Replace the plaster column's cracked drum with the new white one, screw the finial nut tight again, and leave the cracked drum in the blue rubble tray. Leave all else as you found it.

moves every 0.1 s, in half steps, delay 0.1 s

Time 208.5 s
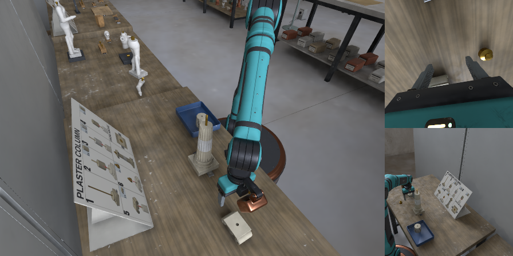C543 R540674347500600500589500545078

R501456494
R502456483
R503460472500498500500
R502472456
R500482442500496500500
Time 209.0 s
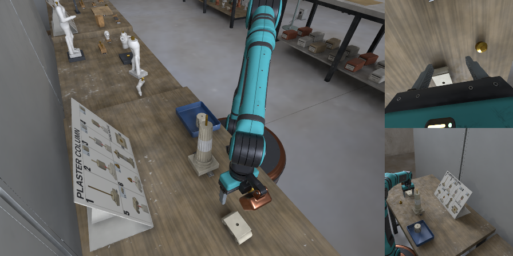C543 R540667343500600500589500546078

R501492433498496499500
R502496431498496499500
R502498433498496499500
R501502439500496500500
R500510450500496500500
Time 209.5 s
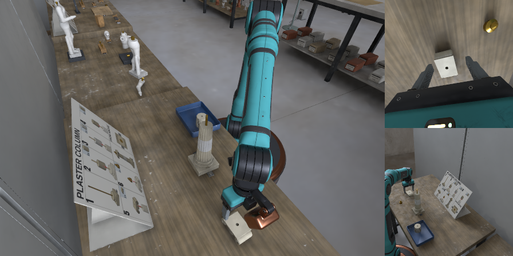C543 R541666329500600500588500548078

R500514463
R500516479
R500514491
R501512498
R501510503
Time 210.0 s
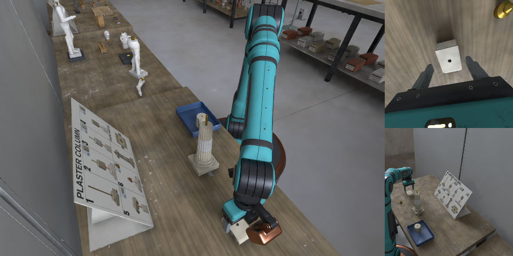C543 R541670324500600500587500549078

R501504503
hold
hold
R501498503500500500497
R501502503
R500504504
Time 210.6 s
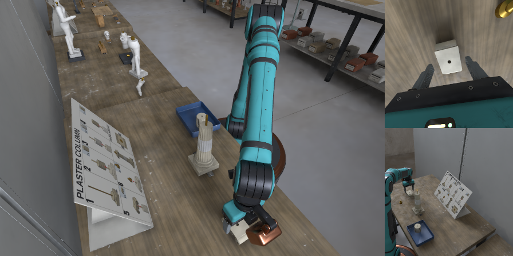C543 R541670324500600500587500549075

R500508504500498500496
R500512504
R501516503
R501518503
R501518503
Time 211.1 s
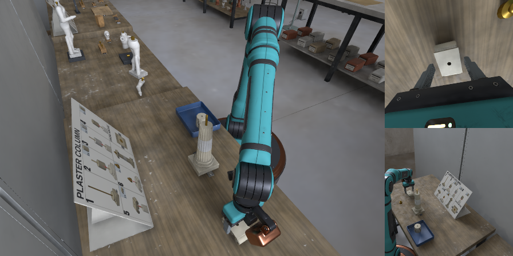C543 R541673324500600500587500550071

R501516503
R501512503498498499497
R501508503
hold
hold
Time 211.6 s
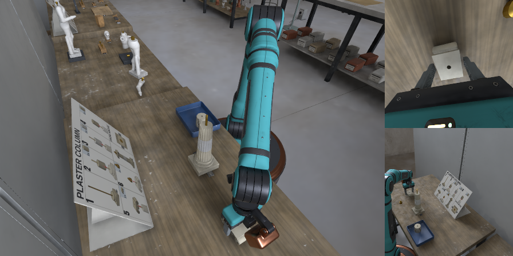C543 R541677324500600500586500551068

hold
R499498502500500500496
hold
R499498502500500500496
R501498503
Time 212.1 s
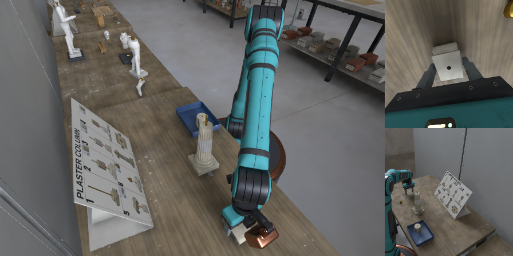C543 R541677324500600500586500551060

R501498503500500500496
hold
R501496503500500500496
hold
hold
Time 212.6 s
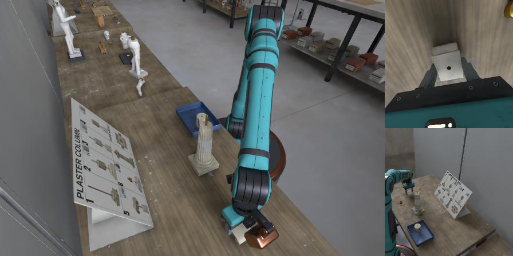C543 R541677324500600500586500551056

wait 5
R498496503
hold
hold
hold
hold
R502492501
R502488501
R500482500
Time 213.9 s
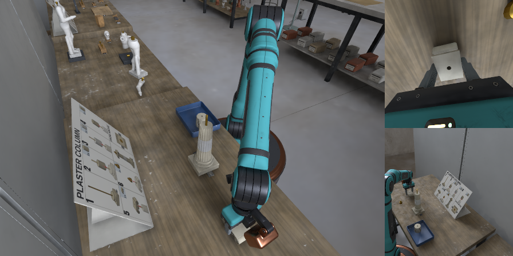C543 R541677324500600500586500551056

R499476502
R498466503
R499454506
R499440509
R499430513500502500500
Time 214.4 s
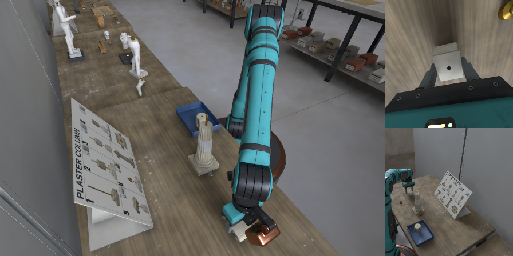C543 R541671324500600500586500551056

R496416519
R494404522
R495396525499502502500
R495396525499504502500
R494396527
